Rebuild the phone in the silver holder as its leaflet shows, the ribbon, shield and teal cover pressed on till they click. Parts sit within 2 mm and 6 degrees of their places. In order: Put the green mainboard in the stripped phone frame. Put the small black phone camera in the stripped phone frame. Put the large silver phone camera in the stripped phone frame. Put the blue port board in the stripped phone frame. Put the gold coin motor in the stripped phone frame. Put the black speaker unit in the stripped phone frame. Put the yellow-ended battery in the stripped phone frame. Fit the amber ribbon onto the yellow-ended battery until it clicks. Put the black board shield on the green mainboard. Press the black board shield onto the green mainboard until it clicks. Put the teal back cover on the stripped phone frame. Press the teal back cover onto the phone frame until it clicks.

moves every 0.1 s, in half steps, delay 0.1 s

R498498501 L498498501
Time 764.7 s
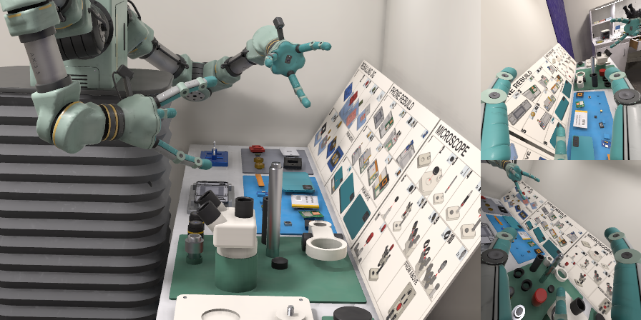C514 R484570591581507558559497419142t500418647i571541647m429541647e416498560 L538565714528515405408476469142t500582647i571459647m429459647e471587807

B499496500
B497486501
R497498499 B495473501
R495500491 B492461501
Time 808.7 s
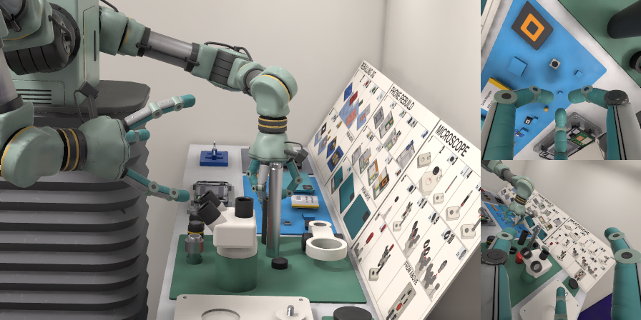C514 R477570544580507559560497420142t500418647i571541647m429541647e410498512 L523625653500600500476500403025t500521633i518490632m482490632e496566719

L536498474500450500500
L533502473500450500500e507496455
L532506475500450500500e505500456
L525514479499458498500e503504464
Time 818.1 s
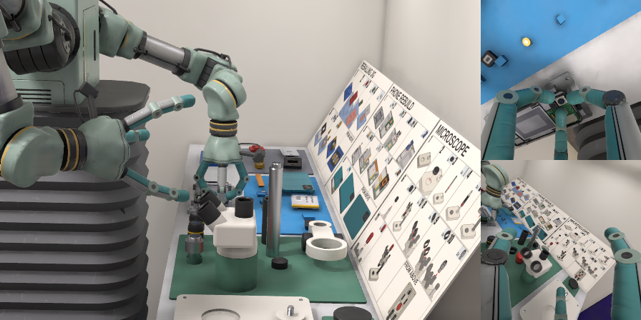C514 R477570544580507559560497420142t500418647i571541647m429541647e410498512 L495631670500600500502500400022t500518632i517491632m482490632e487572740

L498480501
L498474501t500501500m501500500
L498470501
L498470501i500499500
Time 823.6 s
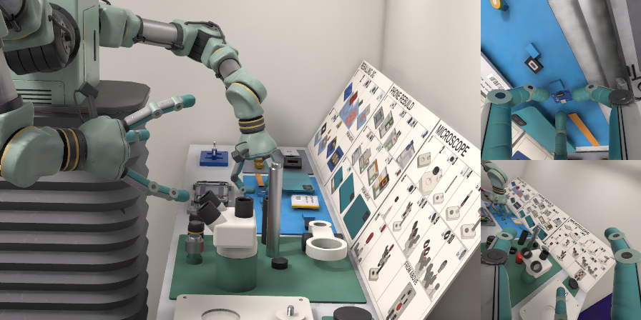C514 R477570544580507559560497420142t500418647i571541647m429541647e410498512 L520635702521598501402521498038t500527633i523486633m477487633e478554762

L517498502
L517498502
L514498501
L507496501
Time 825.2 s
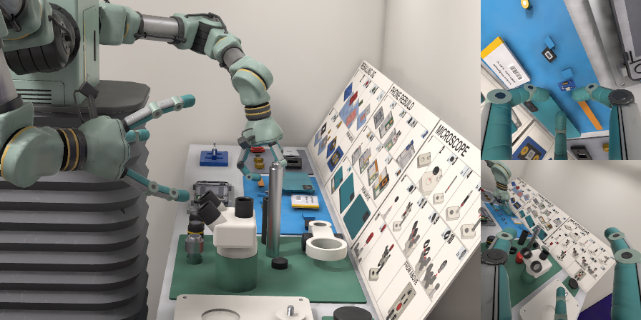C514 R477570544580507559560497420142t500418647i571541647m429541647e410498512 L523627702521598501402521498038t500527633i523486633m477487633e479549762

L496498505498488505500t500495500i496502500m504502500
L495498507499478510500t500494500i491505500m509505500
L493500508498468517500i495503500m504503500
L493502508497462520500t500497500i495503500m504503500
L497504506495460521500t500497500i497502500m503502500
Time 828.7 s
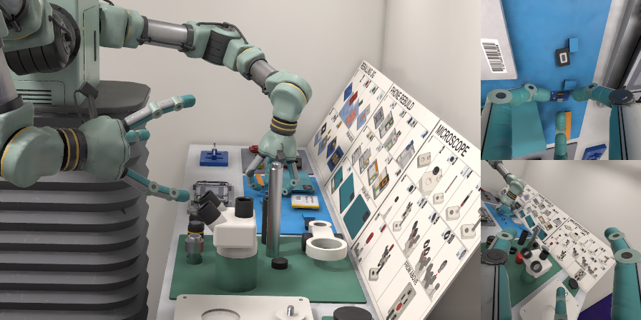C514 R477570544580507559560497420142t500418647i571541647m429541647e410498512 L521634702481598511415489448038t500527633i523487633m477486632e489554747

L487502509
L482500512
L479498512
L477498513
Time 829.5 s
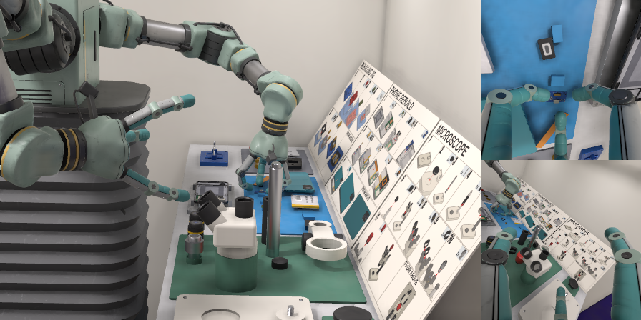C514 R477570544580507559560497420142t500418647i571541647m429541647e410498512 L515635705481598511415490448038t500527633i523487633m477486632e486554752

L478498514
L478498514
L479498512
L488498507
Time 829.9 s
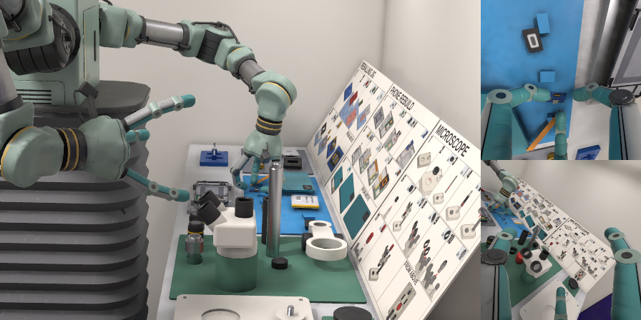C514 R477570544580507559560497420142t500418647i571541647m429541647e410498512 L512635707482598511415490448038t500527633i523487633m477486632e484554755

L496496502
L500488500
L500478500
L500470500
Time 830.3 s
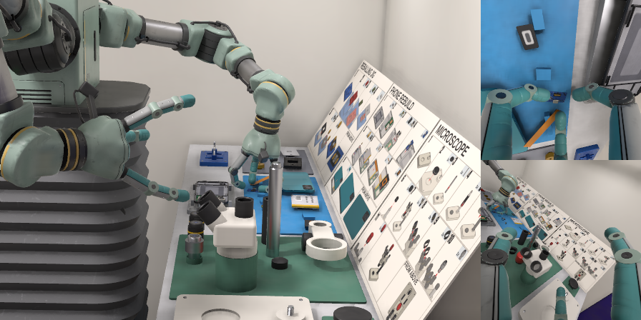C514 R477570544580507559560497420142t500418647i571541647m429541647e410498512 L512633707481598511415489448038t500527633i523487633m477486632e484553755

L498464501
L498464501
L496466502
L498476501
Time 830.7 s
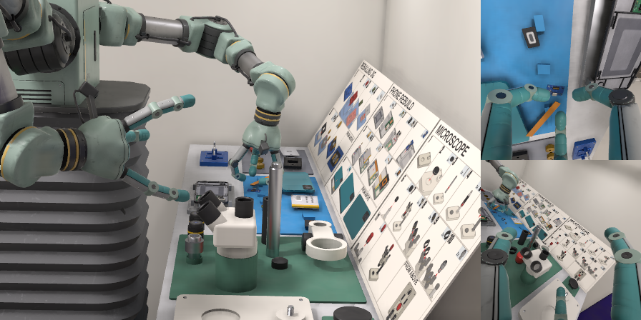C514 R477570544580507559560497420142t500418647i571541647m429541647e410498512 L512628707482598511415490448038t500527633i523487633m477486632e484550756

hold
hold
hold
hold
L501498506496510493500t500493500i496502500m507504500
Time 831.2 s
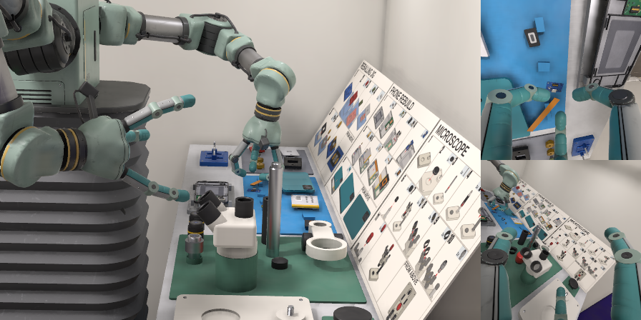C514 R477570544580507559560497420142t500418647i571541647m429541647e410498512 L512627707481598511415490448038t500527633i523487633m477486632e484549756

L504498511492518486500m509506500
L506500515487526480500i496503500m504503500
L505504513483528477500t500497500i496503500m504503500e467512539
L503508510484530479500t500497500i496503500e463518541
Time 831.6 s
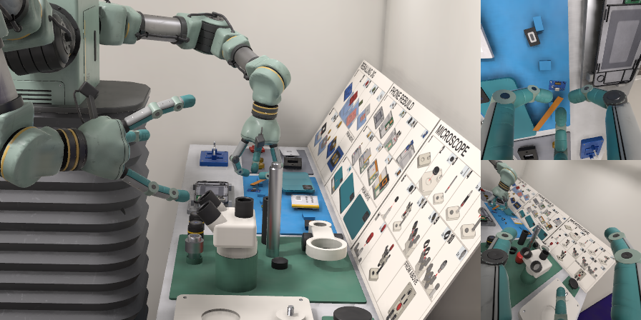C514 R477570544580507559560497420142t500418647i571541647m429541647e410498512 L513627709491599507409495458024t500520633i518490633m484491632e480549761

L499510507485526481500t500497500i496502500
L499508503488518486500t500499499i497501499m502501499
L499504503493510492500t500495496i492504495m509505495
L498500501t500499499i497501499m503501499
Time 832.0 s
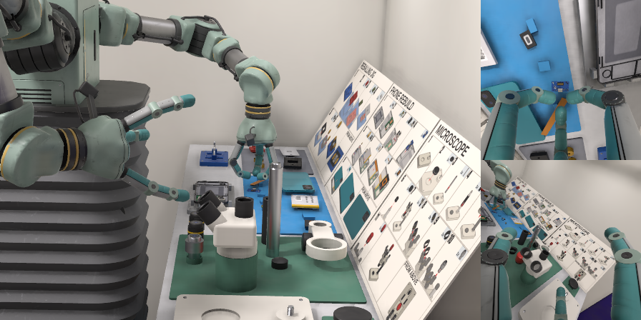C514 R477570544580507559560497420142t500418647i571541647m429541647e410498512 L514629709500600500405500469015t500517632i513492631m487493631e476552765

Lt500495498i494504497m506503497
Lt500501502i503498503m495497503
hold
hold
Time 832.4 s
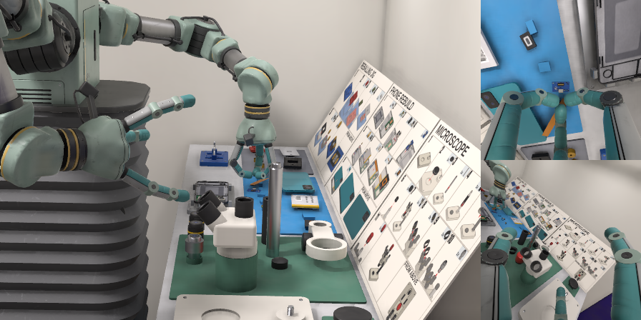C514 R477570544580507559560497420142t500418647i571541647m429541647e410498512 L514629709500600500405500470013t500515632i512493632m488493632e476552765

Lm498499501
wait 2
L499500498500488500500t500502500i502499500m498499500
L498502496500474500500
L498504496500462500500
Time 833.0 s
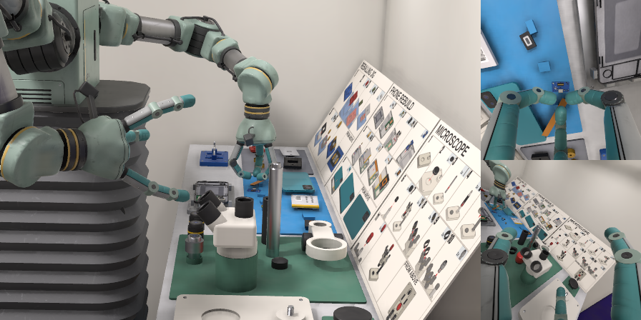C514 R477570544580507559560497420142t500418647i571541647m429541647e410498512 L514629709500600500406500467018t500517632i515491633m485491633e476552765

L496504497500456500500
L499502498500452500500
L499502498499452498500
L497502499500452500500
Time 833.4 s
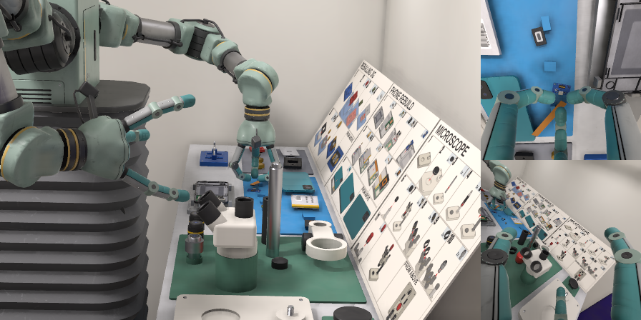C514 R477570544580507559560497420142t500418647i571541647m429541647e410498512 L514630708500600500416500445020t500518632i516491633m484491633e476554765

L496502497500452500500
L496500497500450500500
L496502497500450500500
L498502496499450498500
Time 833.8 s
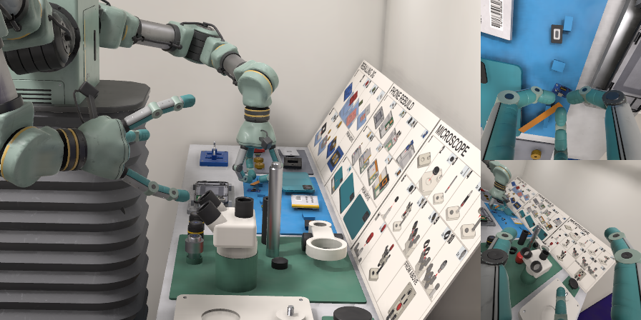C514 R477570544580507559560497420142t500418647i571541647m429541647e410498512 L514631708500600500434500425021t500518632i516491633m484491633e475557765

L499500498499450498500
L499502498500452500500
L496502497500452500500
L496502497500454500500
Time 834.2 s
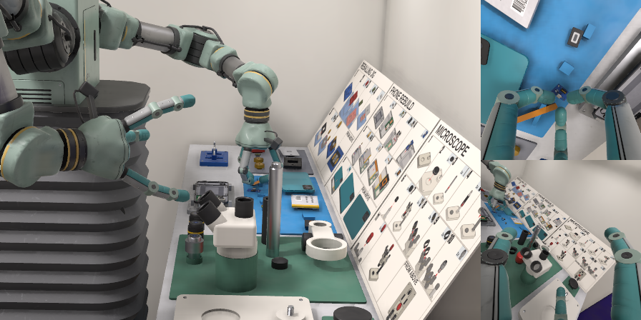C514 R477570544580507559560497420142t500418647i571541647m429541647e410498512 L514631707500600500457500410021t500518632i516491633m484491633e475559764

L498504496500458500500
L498508496500470500500
L497514499
L498518501
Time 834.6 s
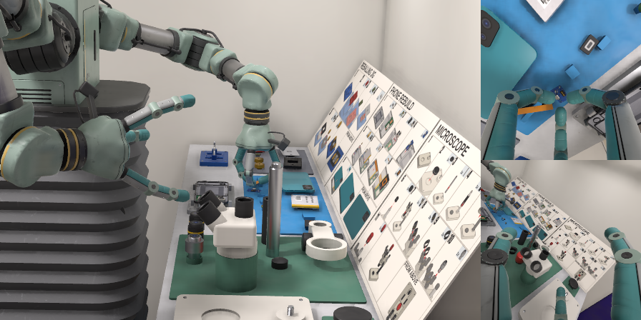C514 R477570544580507559560497420142t500418647i571541647m429541647e410498512 L513632706500600500477500403021t500518632i516491633m484491633e475561764

L498518501
L498516501
L498512501
hold
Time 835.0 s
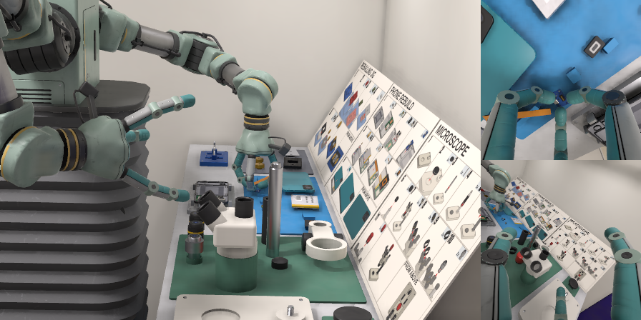C514 R477570544580507559560497420142t500418647i571541647m429541647e410498512 L513636706500600500479500402021t500518632i516491633m484491633e475563763

hold
hold
Lt500495500i496503500m504503500
hold
Lt500495500i496503500m504503500
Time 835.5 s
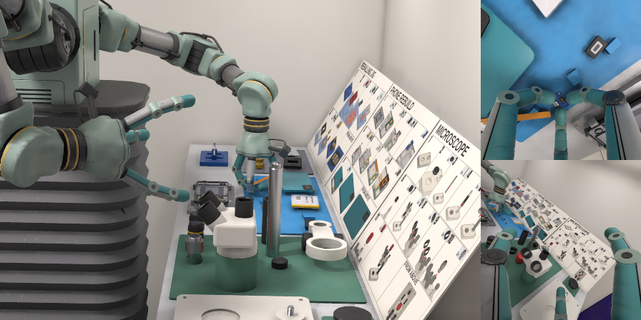C514 R477570544580507559560497420142t500418647i571541647m429541647e410498512 L513636706500600500478500402016t500516633i514492633m486492633e475563763

Lt500500499i499500500m501500500
Lt500498499i496502498m504502498
Lt500496498i495503496m506503496
hold
Li495502497
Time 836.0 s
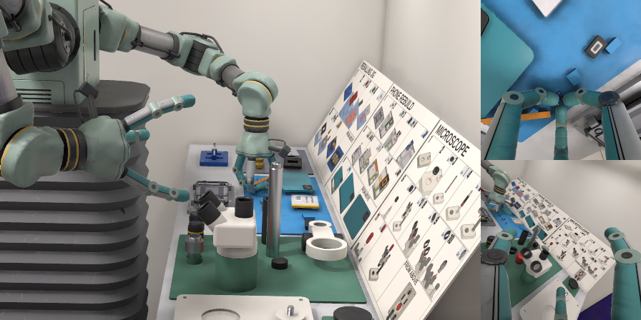C514 R477570544580507559560497420142t500418647i571541647m429541647e410498512 L513636706500600500478500402008t500511631i511495632m489494632e475563763

Lt500498499
Lt500498500i496501499m503501499
Lm502501500
Lt500501501i501499502m499499502
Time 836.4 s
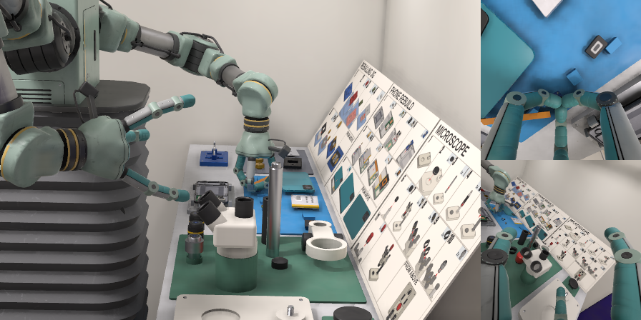C514 R477570544580507559560497420142t500418647i571541647m429541647e410498512 L513636706500600500478500402001t500509631i507496630m493496630e475563763

Lt500502502i502498503m498499503
L495498498499498498500i502498502m498499502
L492498493499490498500
L490500490500480500500i502499501
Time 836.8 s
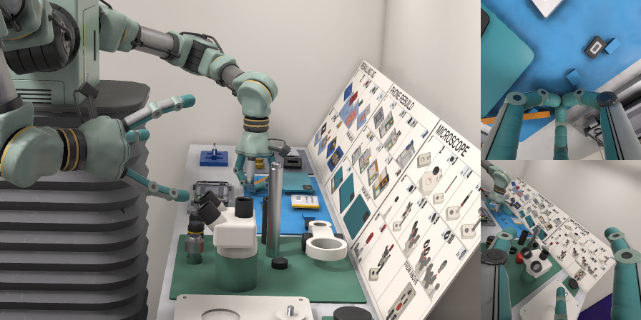C514 R477570544580507559560497420142t500418647i571541647m429541647e410498512 L513636706500600500480500402004t500511633i508495632m491495632e474563763

L491500487500470500500m499499501
L493500483500464500500
L495500482500462500500i502499501m498499501
L496500484500460500500
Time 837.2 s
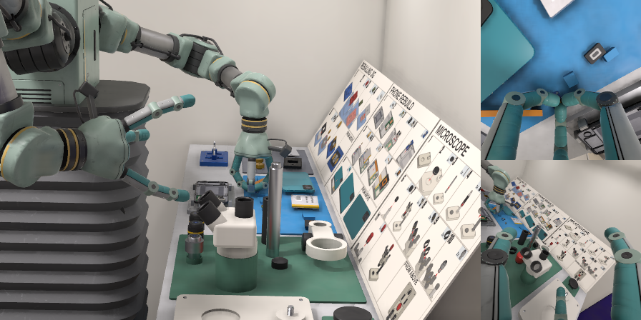C514 R477570544580507559560497420142t500418647i571541647m429541647e410498512 L512636703500600500497500400005t500511633i509494632m491495632e475565762

L495500487500464500500i502500502
L497500490500472500500
L497500495500482500500t500507500i508496502m492496502
Li509495501m491495501
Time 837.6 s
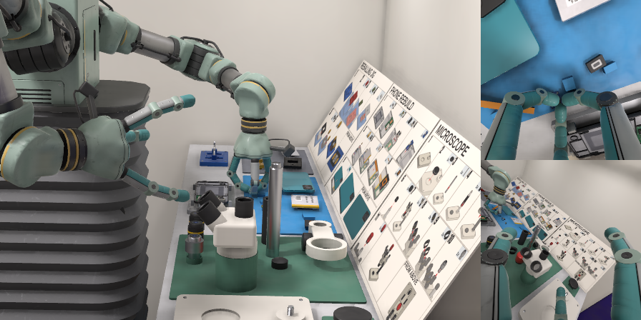C514 R477570544580507559560497420142t500418647i571541647m429541647e410498512 L512636701500600501514501401009t500512633i511494632m489494633e475566760

Li509495501
Li507496502m499499500
Lm500501500
Lm501501500
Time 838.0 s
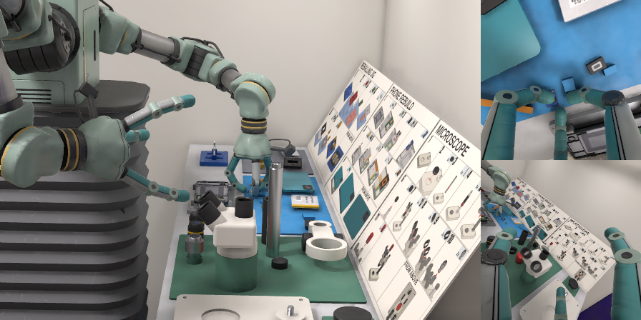C514 R477570544580507559560497420142t500418647i571541647m429541647e410498512 L512636701500600501516501401022t500518633i518490632m484490633e476566760

L498498501m501501499
L498494501i502499502
L498488501
L498478501i500500502
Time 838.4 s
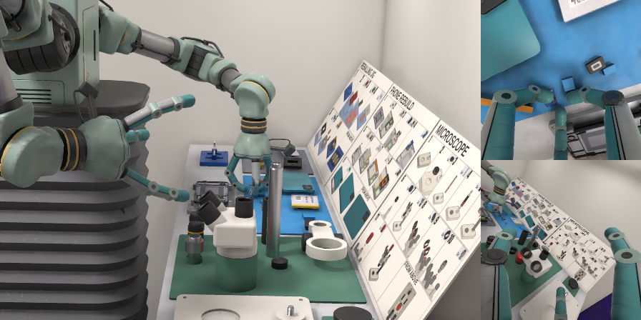C514 R477570544580507559560497420142t500418647i571541647m429541647e410498512 L512635701500600501516501401023t500518633i519489634m484491632e476566760

L497476504498506501500t500499499i499501499
L498478505500520500500t500497498i495503496m503502498
L498484505500532500500t500499500i496502499m501501501
L498490505500542500500t500499499i497502498m502501499
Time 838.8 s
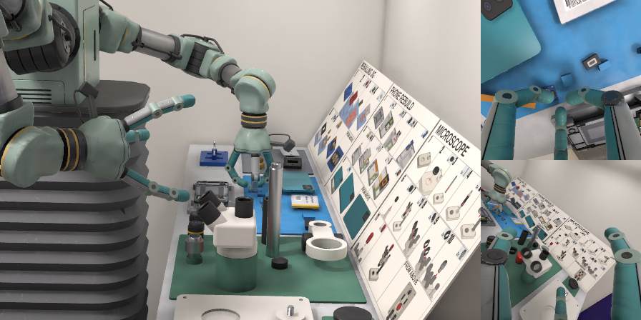C514 R477570544580507559560497420142t500418647i571541647m429541647e410498512 L512632702500600501508501400018t500516632i516491632m486492632e476564761

L498492505500546500500t500498499i496502498m504502498
L498492505499548498500t500501500i499500500m501500500
L498494505499550498500t500499500i497501499m503502499
L496494505498550501500t500501502i501500502m498499502
